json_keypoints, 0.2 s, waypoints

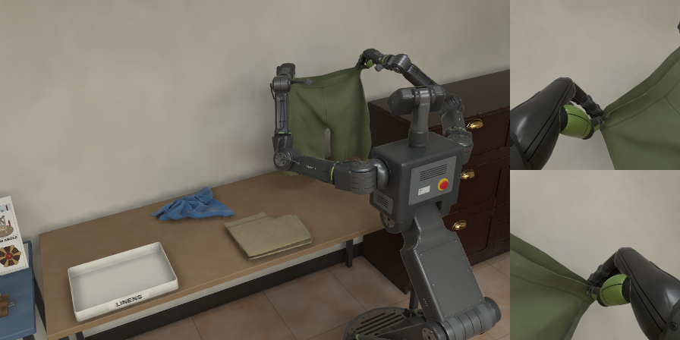R 625 -179 562, 75 16 -64, 63 13 77, 0, tips 15 38 125, 22 51 126, 3 49 125, -13 47 122, -28 50 110. L 629 169 561, 63 -44 -64, -52 37 -77, 0, tips 18 -37 124, 21 -50 126, 7 -47 125, -13 -47 121, -28 -49 109. Base. Camera -1165 1132 1166, 82 -35 -45, -42 -91 -6
{"right": {"points": [534.4, -198.0, 639.2, 618.3, -180.6, 554.6, 630.9, -178.0, 570.0], "thumb": [14.8, 38.4, 124.9], "index": [21.9, 51.0, 125.9], "middle": [3.3, 48.5, 125.2], "ring": [-12.7, 47.1, 121.8], "little": [-27.8, 49.5, 109.7]}, "left": {"points": [553.2, 222.0, 638.0, 623.4, 172.5, 553.7, 633.9, 165.1, 569.1], "thumb": [17.6, -37.1, 123.9], "index": [21.0, -50.1, 125.6], "middle": [7.4, -47.4, 125.5], "ring": [-12.5, -47.2, 121.2], "little": [-27.8, -49.3, 109.0]}, "base": [0.0, 0.0, 0.000]}

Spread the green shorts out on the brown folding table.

{"right": {"points": [553.3, -198.3, 638.9, 637.7, -180.0, 555.0, 650.2, -177.4, 570.4], "thumb": [19.1, 72.8, 107.3], "index": [18.5, 29.5, 115.7], "middle": [4.9, 40.7, 120.6], "ring": [-12.7, 47.3, 121.8]}, "left": {"points": [570.7, 224.1, 638.8, 642.3, 176.3, 554.7, 652.9, 169.1, 570.1], "thumb": [19.0, -68.0, 108.9], "index": [18.9, -29.6, 116.1], "middle": [4.7, -38.1, 120.0], "little": [-27.7, -49.3, 109.0]}, "base": [-0.1, -0.2, 0.000]}
